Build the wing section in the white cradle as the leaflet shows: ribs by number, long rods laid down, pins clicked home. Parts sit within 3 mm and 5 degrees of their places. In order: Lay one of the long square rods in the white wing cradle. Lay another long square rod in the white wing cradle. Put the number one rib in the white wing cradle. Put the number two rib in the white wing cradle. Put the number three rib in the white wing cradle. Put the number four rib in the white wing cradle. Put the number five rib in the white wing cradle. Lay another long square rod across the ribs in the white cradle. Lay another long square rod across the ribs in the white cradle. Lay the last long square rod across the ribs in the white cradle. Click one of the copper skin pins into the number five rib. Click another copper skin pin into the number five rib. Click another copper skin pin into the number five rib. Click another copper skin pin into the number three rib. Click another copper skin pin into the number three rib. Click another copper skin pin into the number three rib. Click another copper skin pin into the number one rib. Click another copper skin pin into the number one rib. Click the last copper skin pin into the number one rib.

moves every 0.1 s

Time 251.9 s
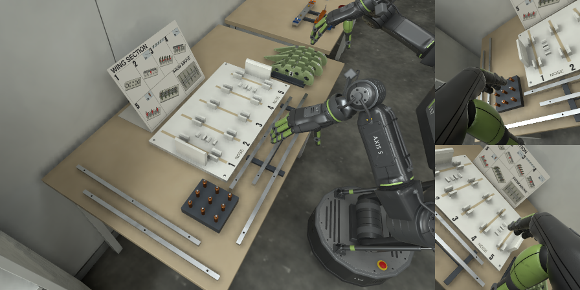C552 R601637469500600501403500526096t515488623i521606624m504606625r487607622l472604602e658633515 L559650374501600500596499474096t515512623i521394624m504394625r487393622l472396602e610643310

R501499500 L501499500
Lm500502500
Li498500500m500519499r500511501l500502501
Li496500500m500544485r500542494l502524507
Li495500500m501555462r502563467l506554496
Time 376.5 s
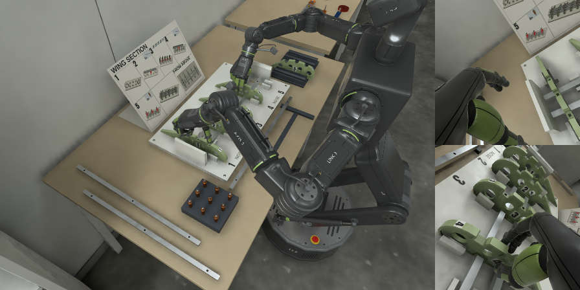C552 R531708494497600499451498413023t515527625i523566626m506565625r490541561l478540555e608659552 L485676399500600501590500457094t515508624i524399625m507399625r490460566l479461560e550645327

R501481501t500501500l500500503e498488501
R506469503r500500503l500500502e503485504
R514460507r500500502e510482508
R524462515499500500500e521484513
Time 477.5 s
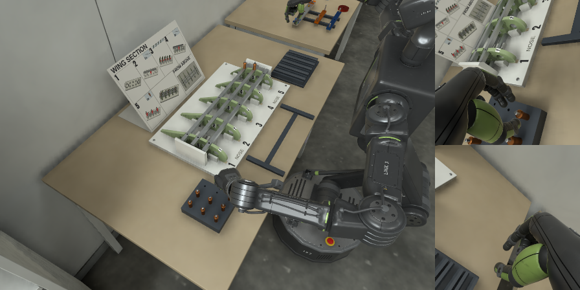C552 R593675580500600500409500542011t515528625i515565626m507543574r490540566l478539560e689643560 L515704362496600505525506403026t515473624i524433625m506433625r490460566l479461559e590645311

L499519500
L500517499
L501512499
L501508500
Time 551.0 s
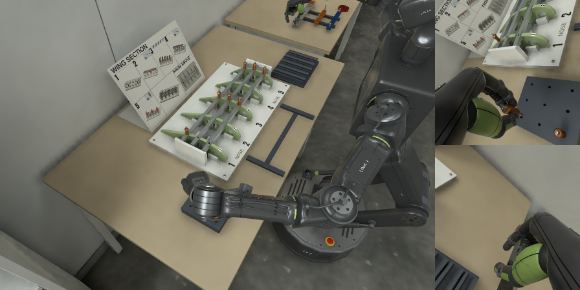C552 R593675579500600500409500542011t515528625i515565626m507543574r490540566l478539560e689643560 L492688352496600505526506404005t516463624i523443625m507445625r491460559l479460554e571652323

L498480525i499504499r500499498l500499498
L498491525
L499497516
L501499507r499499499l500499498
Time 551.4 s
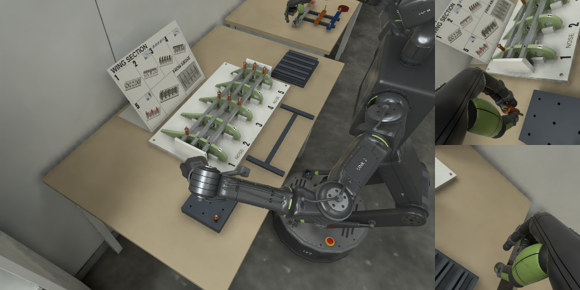C552 R593676580500600500409500542011t515528625i515565626m507543574r490540566l478539560e689643560 L491685361496600505526506403005t516463624i523442625m507445625r491459558l479459552e569652325

hold
Lr499499499
Lt500489496m499506497r500499499
hold
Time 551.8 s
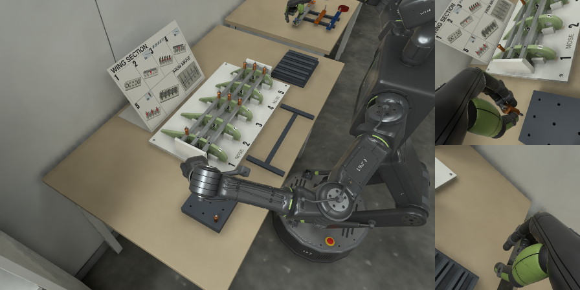C552 R593676580500600500409500542011t515528625i515565626m507543574r490540566l478539560e689643560 L492685361496600505526506404005t516463624i523442625m506445625r490458556l478458551e569652325

L501499502i499505498m499507497r500498499
L500499511
L499499522
L498499535t499492498i500503499m500504498
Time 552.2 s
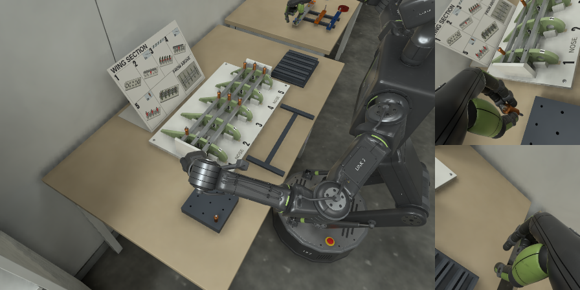C552 R593675579500600500409500542011t515528625i515565626m507543574r490540566l478539560e689643560 L491685367496600505526506404004t516463624i523442625m506445625r490457556l478458550e568652326

L497498544
L497498551
L497499553m500505498
L497499552
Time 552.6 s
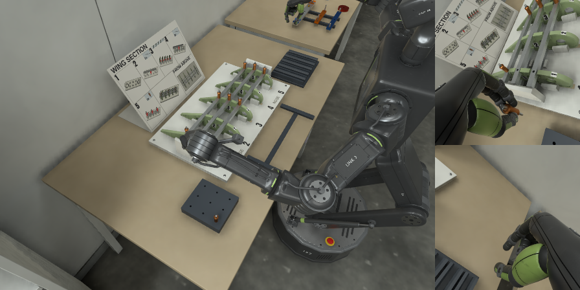C552 R593676580500600500409500542011t515528625i515565626m507543574r490540566l478539560e689643560 L489685389496600505526506403005t515463624i524443625m506445625r490457556l478458550e562655332

L497498553e484502522
L497498551t500491497e482500525
L497498550e483502527
L497499544t500490496i499504498m500506497e486502525
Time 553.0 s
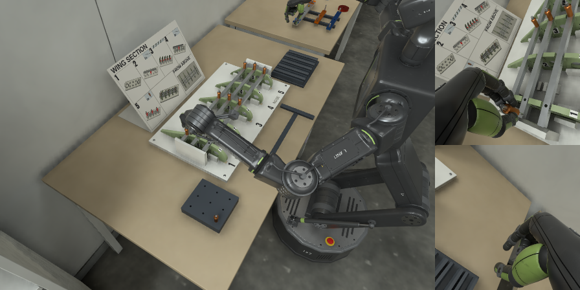C552 R593676580500600500409500542011t515528625i515565626m507543574r490540566l478539560e689643560 L487685408496600505526505403005t515463624i524442625m506445625r490457556l478458550e554656343

L498502535t500489496m500507497
L499507521i499505499
L500511509
L501508501
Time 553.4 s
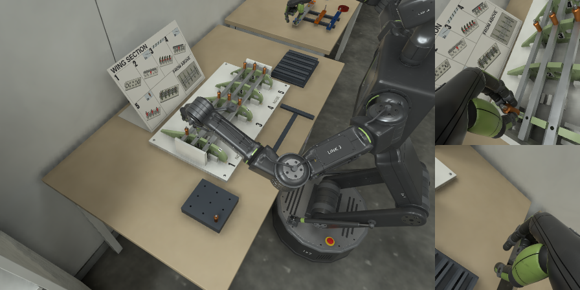C552 R593676580500600500409500542011t515528625i515565626m507543574r490540566l478539560e689643560 L486688419496600504526505404004t515463624i524443625m506445625r490457556l478458550e551657349

L501502499t500488496i499505498
Lm500508497
hold
Lt500487496m499508496
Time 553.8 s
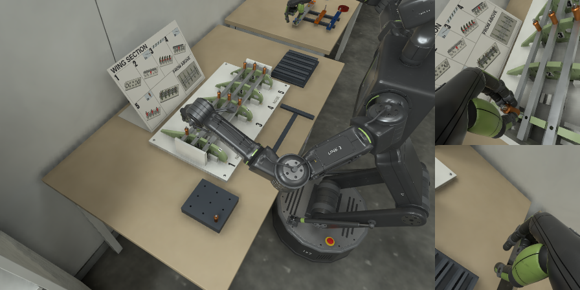C552 R593676580500600500409500542011t515528625i515565626m507543574r490540566l478539560e689643560 L486689419496600505526506404004t515463624i524443625m507445626r490457556l478458550e551657349

hold
hold
L501500499
hold
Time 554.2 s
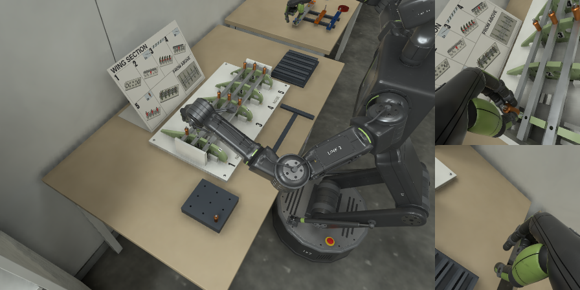C552 R593676580500600500409500542011t515528625i515565626m507543574r490540566l478539560e689643560 L487689419496600505526506404003t515462624i524442625m505446625r490457556l478458550e551657349

hold
hold
L500503498i498507498
L499508497501500500500
L499509498
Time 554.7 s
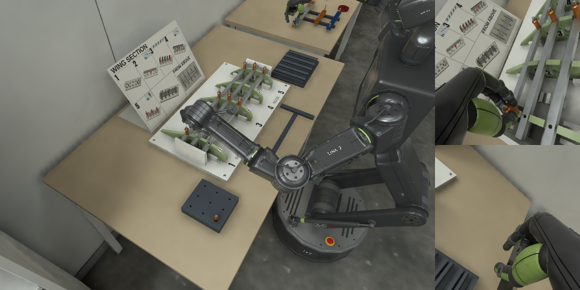C552 R593676580500600500409500542011t515528625i515565626m507543574r490540566l478539560e689643560 L486691419496600505526506404003t515462624i524442625m505446625r490457556l478458550e551658349

L500507499
L501506499
L501506499
hold
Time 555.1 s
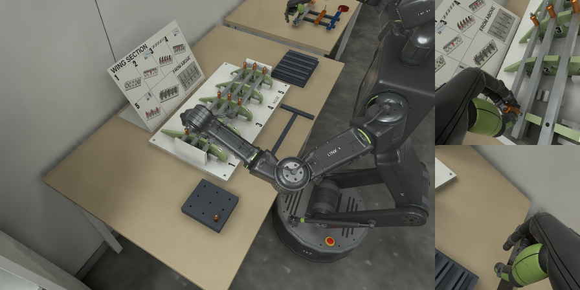C552 R593676580500600500409500542011t515528625i515565626m507543574r490540566l478539560e689643560 L486694418496600506526507404003t515462624i524442625m505446625r490457556l478458550e552660349

L500501499
L500501499
hold
Lt500486494i498508497l500500501
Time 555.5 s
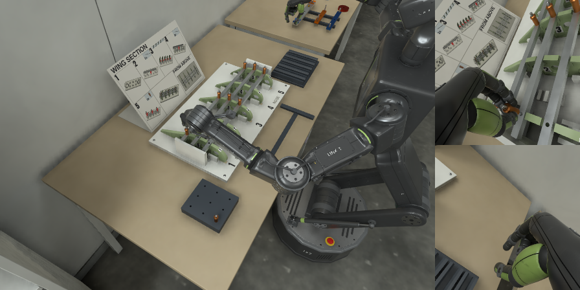C552 R593676580500600500409500542011t515528625i515565626m507543574r490540566l478539560e689643560 L486694418496600506526507404003t515462624i524442625m505446625r490457556l478458550e552660349

L501503499t501479490i498512495m500511494
L501505499t501478490
L501507498i498512495m500511494
L500509498i497512495
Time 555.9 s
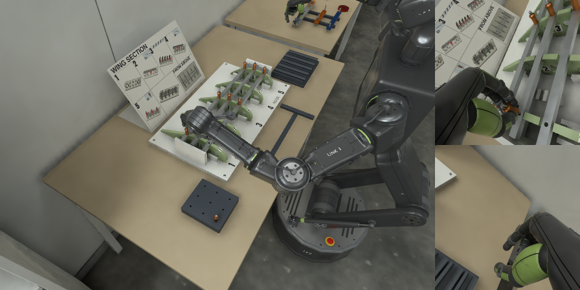C552 R593676580500600500409500542011t515528625i515565626m507543574r490540566l478539560e689643560 L486696419496600506526507404001t515461623i524443625m506447624r490457556l478458551e552661349

L500510499
L501512499
L501513498
L500513499
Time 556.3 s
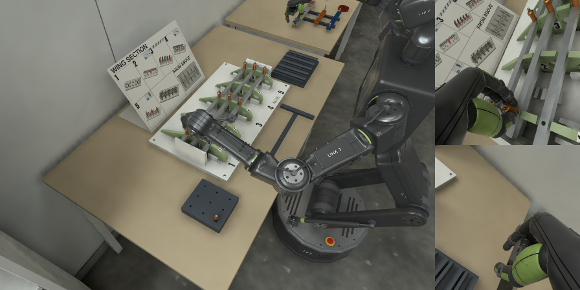C552 R593676580500600500409500542011t515528625i515565626m507543574r490540566l478539560e689643560 L486698419495600506526507404001t516461623i524443625m506447624r490456556l478458551e552662349

hold
hold
hold
L501505498
L501501498
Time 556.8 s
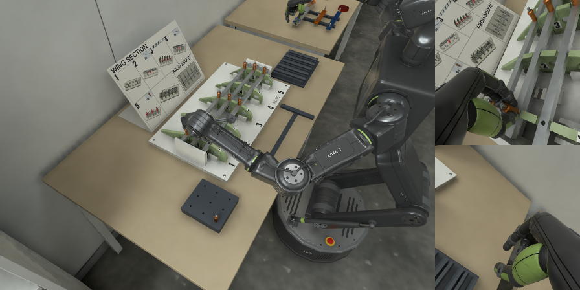C552 R593676580500600500409500542011t515528625i515565626m507543574r490540566l478539560e689643560 L486698418495600506526507404001t515461623i524443625m506447624r490456556l478458551e552662349

L500499499
L501498499
L501498499
Lt500481493i497511496m500508496
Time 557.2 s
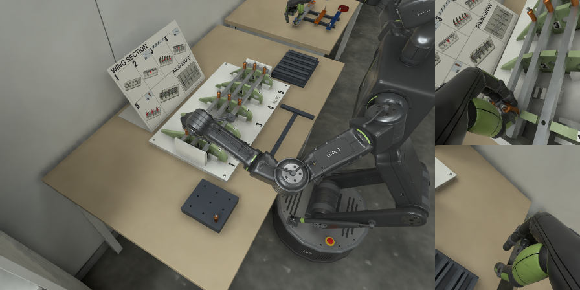C552 R593676580500600500409500542011t515528625i515565626m507543574r490540566l478539560e689643560 L486698418496600506526506404001t515461623i524443625m506447624r490456556l478458551e552662349

Lt499485495i498509497m500507497
hold
Lt499489496i498508498m500505498
Lt500496499i499503499m500502499
Lt500501500i500499500m500499500
Lt500503499i500497499m500497499
Lt500505499i500495499m500495499
Lt499510500i500490500m500487500r500502503l501502503
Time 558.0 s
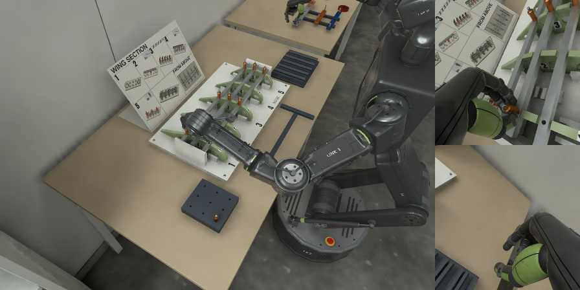C552 R593676580500600500409500542011t515528625i515565626m507543574r490540566l478539560e689643560 L486698418496600506526506404007t516464623i524439625m506444624r490456556l478458551e552661349

Li499491500m500486501r500501503l500501503
Li499497501m500492501r500501505l500501504
L501497499m500499500r500501503l500501502
L501488499r500503504l500500502
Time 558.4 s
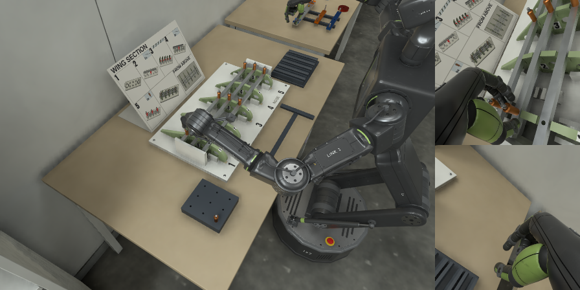C552 R593676580500600500409500542011t515528625i515565626m507543574r490540566l478539560e689643560 L486698418496600506526506404026t515473624i524432626m506432625r490458561l478460555e552661349

L501478496r500502504l501502503
L504474483r500500504l501501504
L508477468r500500502
L511485455r500500502e516490470
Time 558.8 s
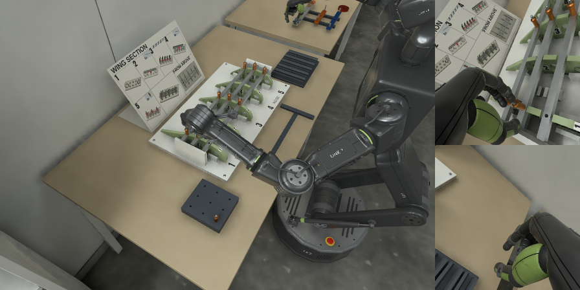C552 R593676580500600500409500542011t515528625i515565626m507543574r490540566l478539560e689643560 L487689414496600506526506404026t515473624i523433626m506433625r490460565l479461559e554658344

L513495449r500500501
L513499448
L513500448
L513499448
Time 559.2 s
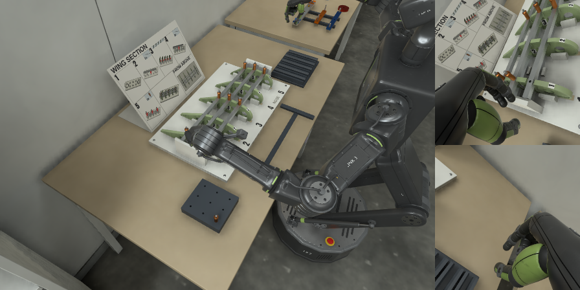C552 R593675580500600500409500542011t515528625i515565626m507543574r490540566l478539560e689643560 L493687390495600506526507404026t515473624i523433626m506433625r490460566l479461559e564655330

L513499447499500500500
L513499448
L513499448
L513499448
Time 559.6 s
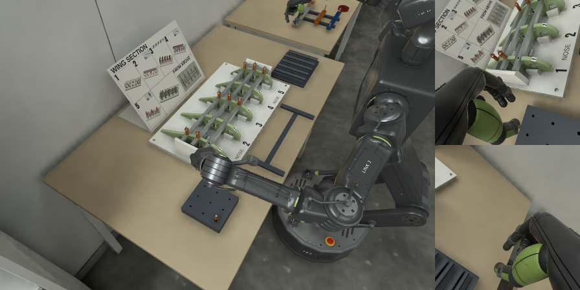C552 R593676580500600500409500542011t515528625i515565626m507543574r490540566l478539560e689643560 L498687368495600505526506404026t515473624i523433626m506433625r490460566l479461559e574651320

L513500448
L512507451
L511516457
L507525471
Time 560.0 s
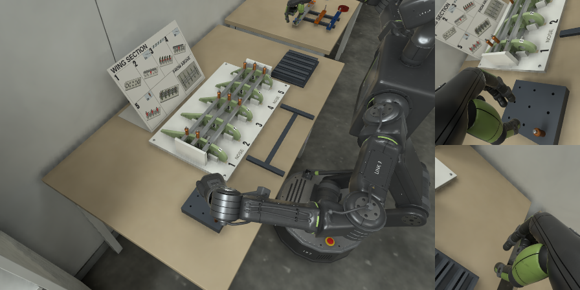C552 R593675579500600500409500542011t515528625i515565626m507543574r490540566l478539560e689643560 L503689349495600506526507404026t515473624i523433626m506433625r490460566l479461559e582647315

L503530485499500500500
L501527495
L501519499
L501509501
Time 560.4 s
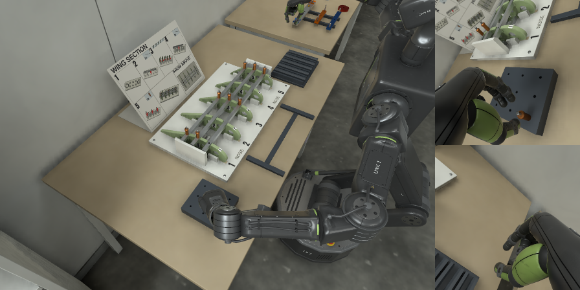C552 R593675579500600500409500542011t515528625i515565626m507543574r490540566l478539560e689643560 L504702343495600505526506404026t515473624i523433626m506433625r490460566l479461559e583647315

hold
L501499500
hold
L500501500t500501501m501499501
L500508500
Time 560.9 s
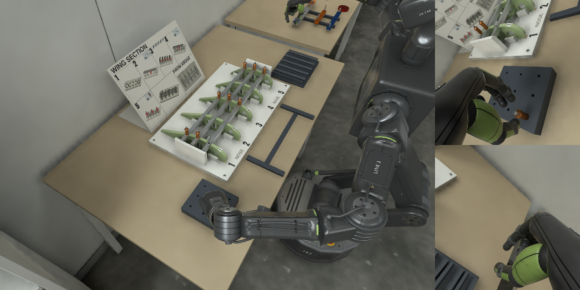C552 R593675579500600500409500542011t515528625i515565626m507543574r490540566l478539560e689643560 L504703343495600505526506404026t515474624i523433626m506433625r490460566l479461559e583647315

L500516500t500501500
L500518501
L500516501
L500512500
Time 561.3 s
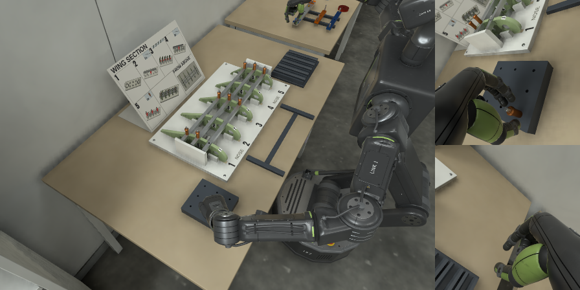C552 R593675579500600500409500542011t515528625i515565626m507543574r490540566l478539560e689643560 L504710343495600505526506404027t515474624i523433626m507432626r490460566l479461559e582649315

L500508500
L501504500
hold
hold
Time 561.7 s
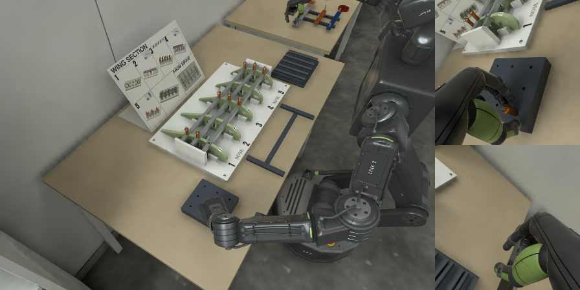C552 R593675579500600500409500542011t515528625i515565626m507543574r490540566l478539560e689643560 L504713343495600505526506404028t515474624i523433626m507432626r490460566l479461559e581650316

hold
hold
hold
L500498501
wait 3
Lt500496500i500507499m500506499
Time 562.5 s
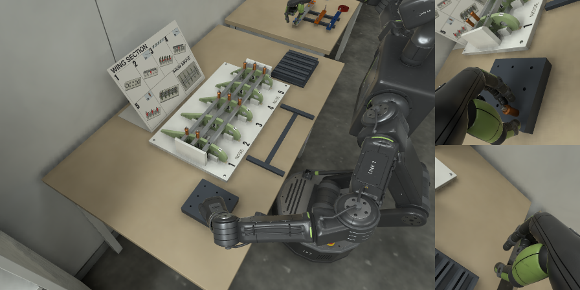C552 R593675579500600500409500542011t515528625i515565626m507543574r490540566l478539560e689643560 L504713343495600505526506404027t515474624i523433626m507432626r490460566l479461559e581650316

hold
Lt500496501i500506500m500506500
Lt500496500i500504500m500505500
Lt500496500i500504500m500505500
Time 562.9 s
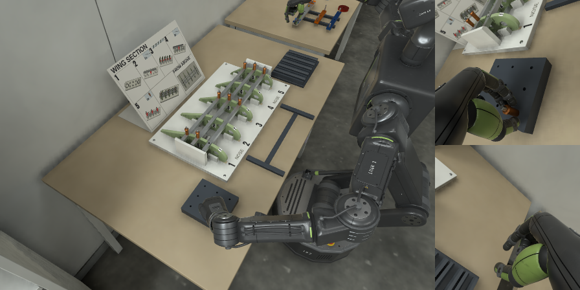C552 R593675579500600500409500542011t515528625i515565626m507543574r490540566l478539560e689643560 L504713343495600505526506404014t515469625i523441625m507440625r490460566l479461559e581650316

Lt500494500i500504500m500505500
hold
Lt500495500
Lt501496498i500502499m499502498r500500499
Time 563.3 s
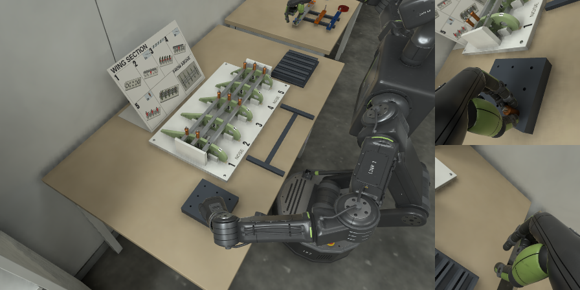C552 R593675579500600500409500542011t515528625i515565626m507543574r490540566l478539560e689643560 L504713343495600505526506404008t515465625i524443626m507442626r490460566l479461559e581650316

Lt501492497i499504498m499505497r500500497l500500498
Lt501489496i499505498m499506497l501500497
Lt500491497m500505498r500500497
L501499500r500500497l501499497
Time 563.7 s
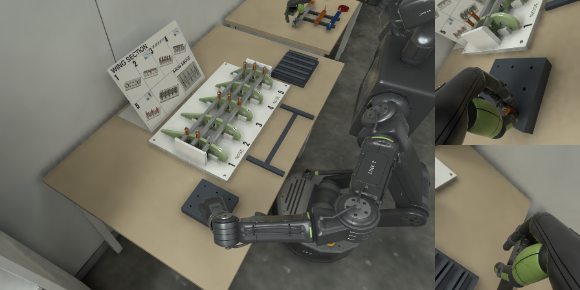C552 R593675579500600500409500542011t515528625i515565626m507543574r490540566l478539560e689643560 L504713343495600505526506404005t515464624i523444625m506444625r490460563l479461557e581650316

Lr500500497
L501495500r500500497l500500498
L501488500r500500497l500500498
L501478500
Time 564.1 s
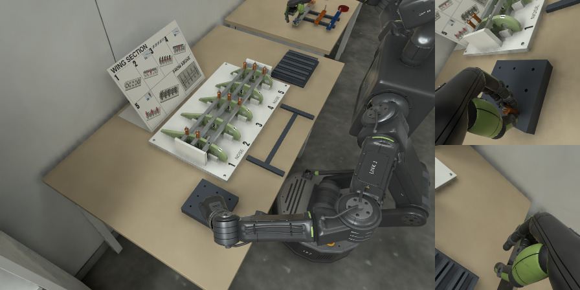C552 R593675579500600500409500542011t515528625i515565626m507543574r490540566l478539560e689643560 L504711343495600505526506404005t515464624i524445625m506443625r490460560l479460554e582649315

L501468500r500499498l500499498
L501459501
L500451502
L500454509r500499499l500499499
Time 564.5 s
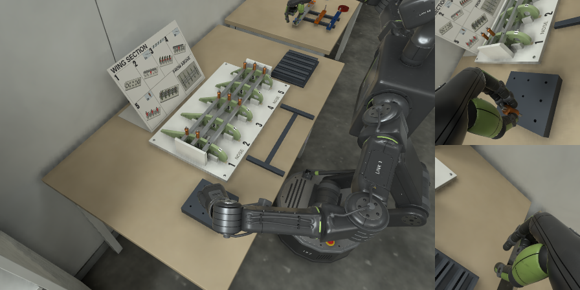C552 R593675579500600500409500542011t515528625i515565626m507543574r490540566l478539560e689643560 L504692344495600505526506404005t515464624i524445625m506444625r490459558l478459552e583647315

L499467520
L498481526
L498491524t500492498r499499499
L499497517
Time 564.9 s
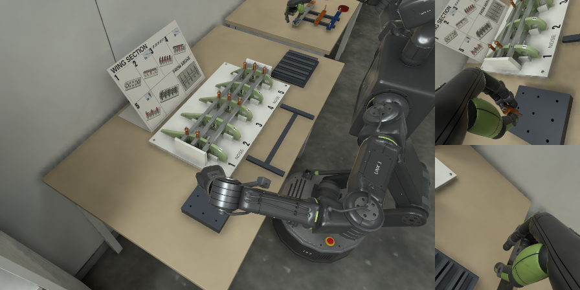C552 R593676580500600500409500542011t515528625i515565626m507543574r490540566l478539560e689643560 L503685353495600505526506404005t515464624i523445625m506444625r490458557l478459551e581648316

L500499508
hold
hold
hold
L500499510
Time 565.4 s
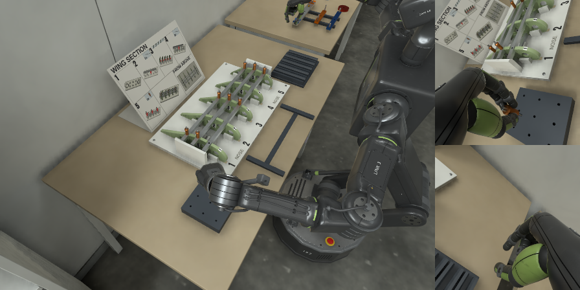C552 R593675579500600500409500542011t515528625i515565626m507543574r490540566l478539560e689643560 L503685354495600505526506404005t515464624i523445625m506444625r490458556l478459551e581648316

L498499523
L497499537
L497498545e486506509
L497499551e483505512
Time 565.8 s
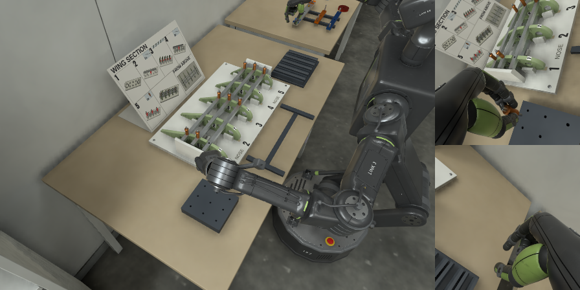C552 R593675579500600500409500542011t515528625i515565626m507543574r490540566l478539560e689643560 L501685368496600505526506403005t515464624i523445625m506444625r490458556l478459551e576650319

L496498553
L496499553501500500500
L497499552
L497499552t499492497i499503499r500499499
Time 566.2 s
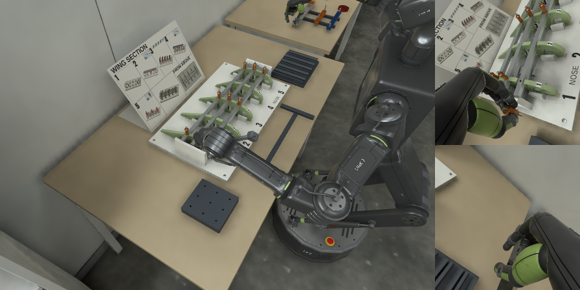C552 R593676580500600500409500542011t515528625i515565626m507543574r490540566l478539560e689644560 L499685391496600505526506404005t515464624i523445625m506444625r490458556l478459551e567654327

L497499551
L498500544
L498503534
L499508520
